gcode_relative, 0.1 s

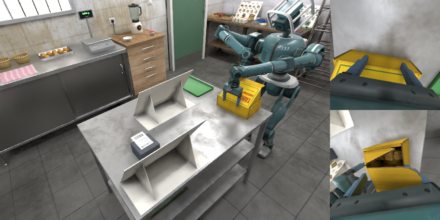R 484 -36 956, 51 11 -85, -85 -4 -52, 104. L 609 18 907, 0 0 -100, 3 -100 0, 90. Base. Camera 1543 588 1634, -46 -65 -60, -79 61 -6

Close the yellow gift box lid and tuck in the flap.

T1 G91 G1 X-8.0 Y-1.1 Z8.8 A0.2 B-0.6 C1.0 S104.4
